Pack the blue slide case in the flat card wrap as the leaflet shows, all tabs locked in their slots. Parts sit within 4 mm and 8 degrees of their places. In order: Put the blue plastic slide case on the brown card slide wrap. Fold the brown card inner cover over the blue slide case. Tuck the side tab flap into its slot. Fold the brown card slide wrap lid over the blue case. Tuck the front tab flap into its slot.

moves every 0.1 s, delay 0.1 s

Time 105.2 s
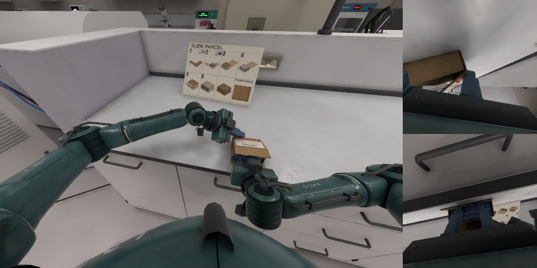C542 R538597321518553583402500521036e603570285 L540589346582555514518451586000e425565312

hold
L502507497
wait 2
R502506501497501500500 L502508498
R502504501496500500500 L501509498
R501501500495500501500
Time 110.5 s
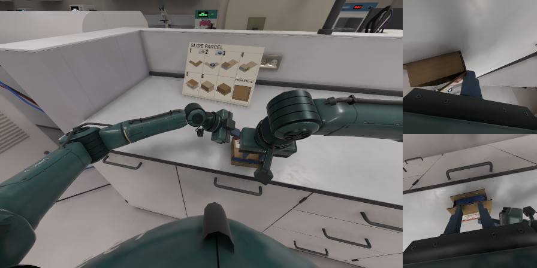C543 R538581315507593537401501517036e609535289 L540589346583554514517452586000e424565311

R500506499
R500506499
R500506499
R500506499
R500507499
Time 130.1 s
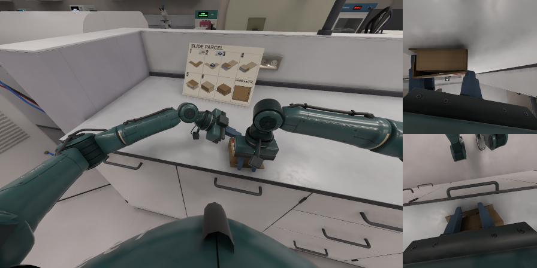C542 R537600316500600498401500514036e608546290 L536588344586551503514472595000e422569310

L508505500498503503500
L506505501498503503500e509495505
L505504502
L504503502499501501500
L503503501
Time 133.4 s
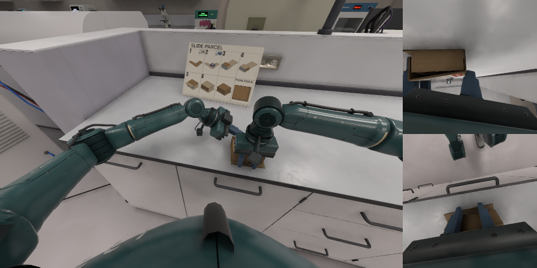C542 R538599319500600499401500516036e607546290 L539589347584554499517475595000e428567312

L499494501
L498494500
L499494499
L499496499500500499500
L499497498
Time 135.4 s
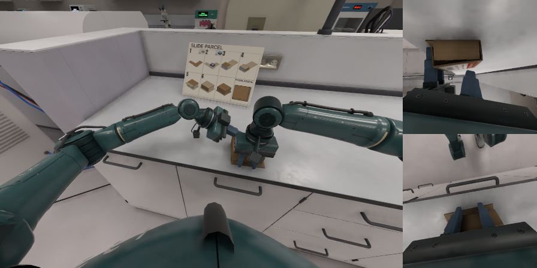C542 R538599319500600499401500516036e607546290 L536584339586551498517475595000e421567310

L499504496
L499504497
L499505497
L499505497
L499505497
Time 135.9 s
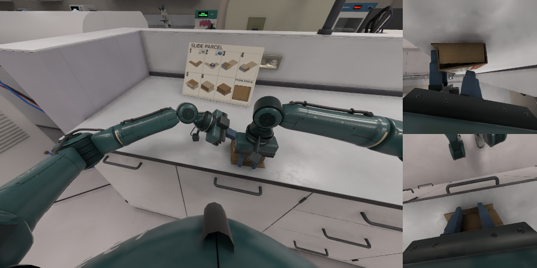C542 R538599319500600499401500516036e607546290 L535585337587550498517475595000e420569309

L500505498
L500506498
hold
hold
hold
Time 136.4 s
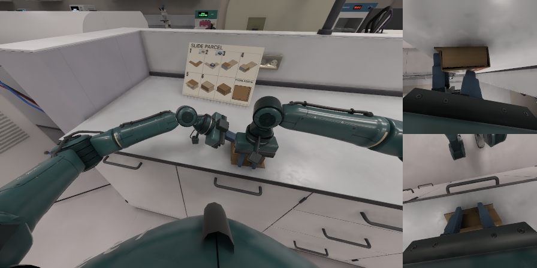C542 R538599319500600499401500516036e607546290 L535587336587549498517474595000e419570308

hold
L501502500
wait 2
L501503499
hold
L500504498
hold
L500505498e499497501
L500506497e499497501
Le500499500
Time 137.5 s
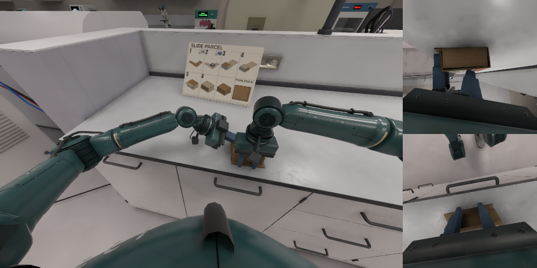C542 R538599319500600499401500516036e607546290 L535587336587549499516474595000e418569308

L501507497
L501507497
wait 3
L501507497
hold
hold
R501503500
R501502500
R501501501
R501500501
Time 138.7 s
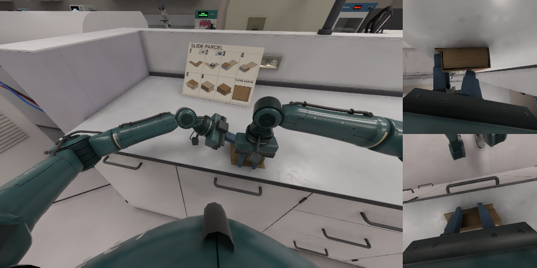C542 R538600319500600499401500516036e607546289 L535587335587548499516474595000e418569308

hold
R501500502
hold
R501500503
hold
hold
hold
R501501503
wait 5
R501500504
hold
hold
R501500505501502500500
hold
R502500505
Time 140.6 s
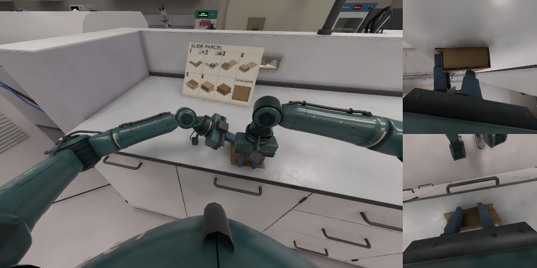C542 R538600319500600498401500516036e607546290 L535587336587549499516474595000e418569308

hold
hold
L500507497499501502500
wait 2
R501499501 L500506498
R501499498501501500500 L501506499
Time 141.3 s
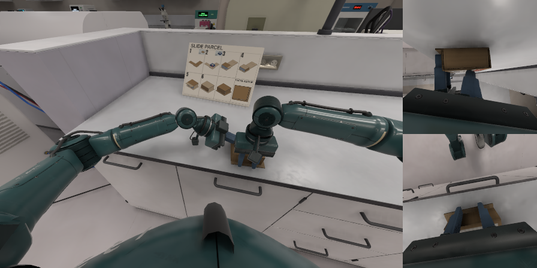C542 R538600319500600499401500517036e607546290 L535588335587549499516474595000e418569308

R501498493502498501500 L500504500
R501498490503494501500 L500502500
R504497489504491501500 L499499501
R507495489505489501500e513495488 L498497501
R510493490505488502500e514494485 L496495501499499501500
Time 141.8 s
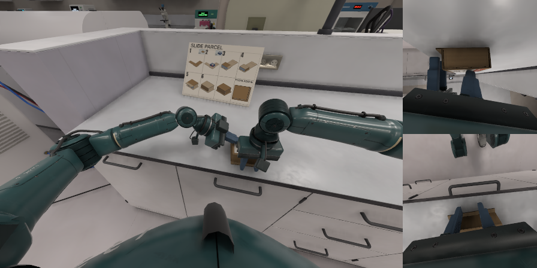C543 R540598314498600505400498505036e611545286 L535587335587550498517475595000e418569308

R511493492505488502500e516494483 L495493501499499502500
R513493495506488501500 L494494501499498502500
R516493497506487501500 L494494501499498502500
R517493498506486502500 L493494502498498503500
R517494499506486502500 L492494502498498503500
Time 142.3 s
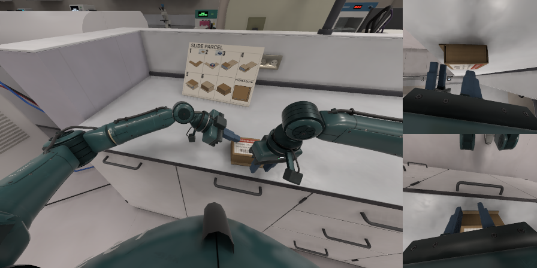C543 R547594311493599514402496481036e620542275 L531584336585553499515478596000e416565309

R517494501506486501500 L491495502498498503500
R517494503507486501500 L490495503498498503500
R517495504507486502500 L491495503498498503500
R517496504506486502500 L491496502498498502500
R515497504506487501500 L491497501498498502500
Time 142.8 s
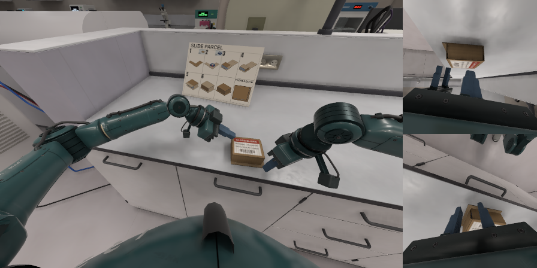C543 R556591313485596523410496457036e628542261 L527581337582557500512482598000e413562309

R513497505506487501500 L492497501498498503500
R512498504505488501500 L493497501498498503500
R511498503505489501500 L493498501498498503500
R509498503505491501500 L494499501498498502500
R506497504504492501500 L495499501
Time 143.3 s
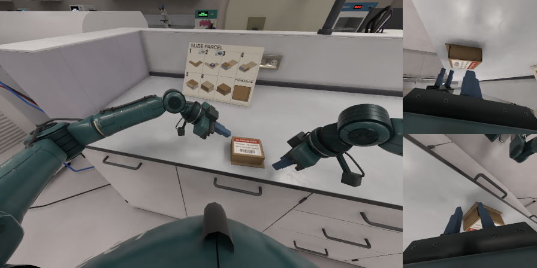C543 R561590315478594528420500440036e631542252 L523580338579561501509485598000e411560308

R504498503502495501500 L497500501499499501500
hold
hold
hold
hold
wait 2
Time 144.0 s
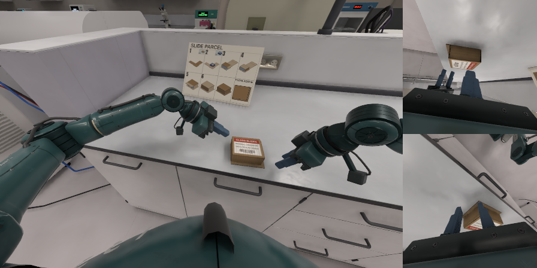C543 R563589315476593529424501435036e632542249 L522580338579562502508487599000e411559308

L501500499
hold
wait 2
R502497499500500500540 L496497499500500500540
R505494498500500500540 L493495499500500500540
R508490497500500500540 L490492499500500500540
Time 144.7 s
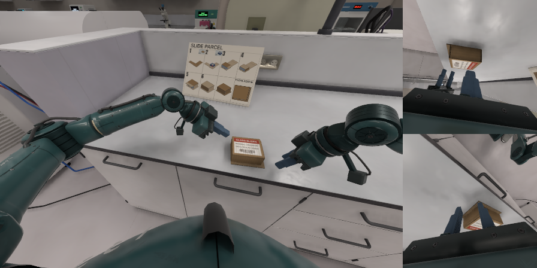C543 R563589315476593529424500435038e632541249 L522580337579562502508487599000e410559308

R510489497500500500540 L489491499500500500540
R512487498500500500540 L487490499500500500540
R512486498500500500540 L485489498500500500540
R513486497500500500536 L484488498500500500540
R513485496 L485487497500500500540
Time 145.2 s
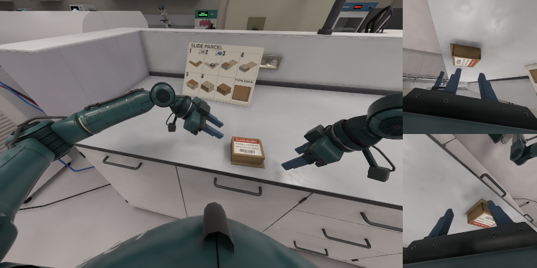C543 R568583314476593529424500435083e633540244 L515575337579562502508487599044e405557306

R514485496 L485488497500500500540
R514486496 L485488497500501500540
R512487497 L486489498500501500539e490493495
R511488497 L488491497e490492495
R509490497 L490493497
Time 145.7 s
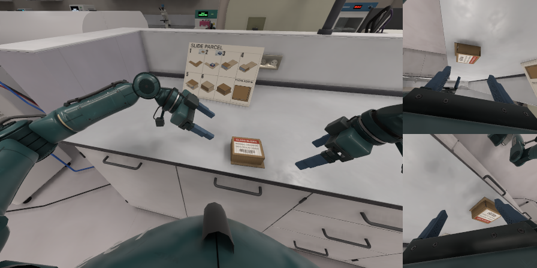C543 R576575312476592529424500435110e634539237 L507568335579562501509487599094e398553303

R508492498 L492494499
R505496499 L495496500
hold
R500500500 L500500500
hold
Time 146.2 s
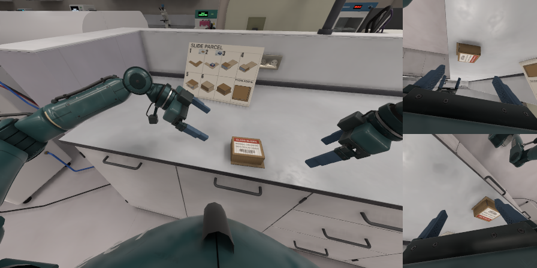C543 R579572311476592529424500435110e634538235 L504566335579562501509487599110e396552301

hold
hold
hold
hold
hold
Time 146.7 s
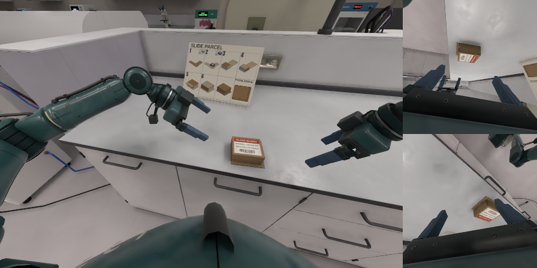C543 R579572311476592529424501435110e634538235 L504566335579562501509487599110e396552301

hold
hold
hold
hold
hold
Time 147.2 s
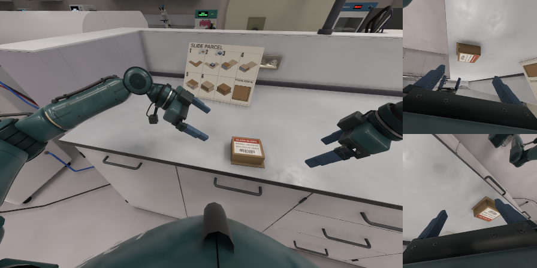C543 R579572311476593529424501435110e634538235 L504566335579562501509487599110e396552301

done
